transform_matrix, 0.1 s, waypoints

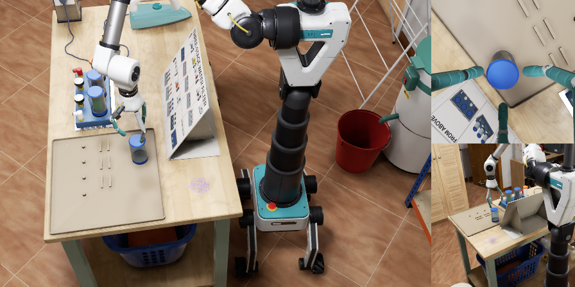R 150 -580 1009, 0 0 -100, -85 -53 0, 65, tips 0 -39 200, 34 20 199, -34 20 199. Base. Camera 1321 -378 2414, -62 4 -78, 5 100 1
matrix: 0.526 -0.851 0.002 0.150 -0.851 -0.526 0.001 -0.580 0.000 -0.002 -1.000 1.009; gripper: 0.065; thumb: 0.000 -0.039 0.200; index: 0.034 0.020 0.199; middle: -0.034 0.020 0.199
base: 0.000 0.000 0.000

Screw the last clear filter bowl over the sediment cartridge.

matrix: 0.538 -0.843 0.002 0.150 -0.843 -0.538 0.006 -0.579 -0.004 -0.005 -1.000 1.004; thumb: 0.000 -0.038 0.199
